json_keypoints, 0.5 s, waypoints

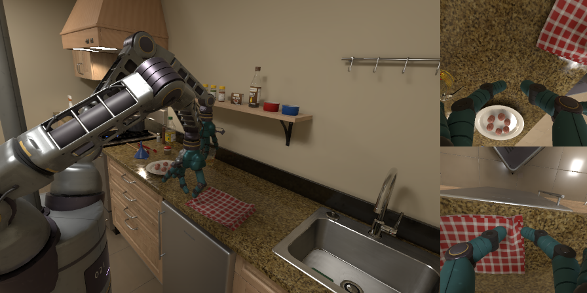R 424 427 85, 0 0 -100, -79 61 0, 30, tips 0 -30 232, 37 164 207, 0 28 234, -37 164 206. L 466 708 168, 0 1 -100, -26 -97 -1, 30, tips 0 30 232, 37 -164 207, 0 -28 234, -37 -164 206. Camera 541 -620 669, 2 95 -31, 100 0 7
{"right": {"points": [423.4, 427.5, 204.5, 443.5, 412.0, 84.6, 403.8, 442.8, 84.5], "thumb": [0.0, -30.4, 232.2], "index": [36.8, 163.9, 206.8], "middle": [0.0, 28.1, 234.4], "ring": [-36.8, 164.1, 206.4]}, "left": {"points": [466.7, 707.2, 288.0, 459.9, 683.8, 167.9, 472.9, 732.1, 168.2], "thumb": [0.0, 30.1, 231.7], "index": [36.8, -163.9, 206.8], "middle": [0.0, -28.1, 234.4], "ring": [-36.8, -164.2, 206.3]}}

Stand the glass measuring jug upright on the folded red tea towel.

{"right": {"points": [424.4, 428.4, 216.2, 444.3, 412.2, 96.3, 404.6, 443.1, 96.1], "thumb": [0.0, -31.1, 231.8], "index": [36.9, 164.3, 206.4], "middle": [0.0, 29.2, 234.4], "ring": [-36.9, 164.3, 206.2]}, "left": {"points": [466.6, 707.1, 288.1, 459.8, 683.7, 167.9, 472.9, 732.2, 168.2], "thumb": [0.0, 30.4, 231.5], "index": [36.9, -164.1, 207.1], "middle": [0.0, -28.8, 234.9], "ring": [-36.9, -163.6, 206.6]}}
